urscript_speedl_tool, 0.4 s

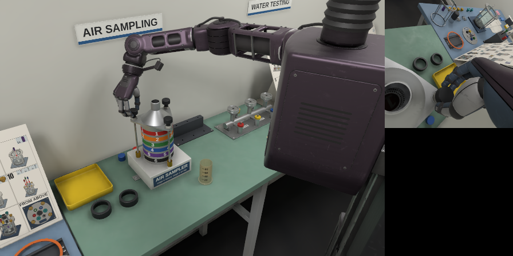R -185 460 812, 9 98 15, -50 17 -85, 24, tips 13 20 105, 20 57 106, 6 57 106, -8 34 56, -18 32 50. Base. Camera 1487, 1 54 84, 100 -1 0

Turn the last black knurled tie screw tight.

speedl(in_tool([-0.003, -0.001, 0.002, 0.01, 0.19, 1.13]), a=5)
rq_move(228)
set_thumb([0.000, 0.004, -0.001])
set_index([0.000, 0.000, 0.000])
set_middle([-0.002, -0.005, -0.001])
set_ring([0.000, 0.000, 0.000])
set_little([0.000, 0.000, 0.000])
set_base([0.000, 0.000, 0.000])
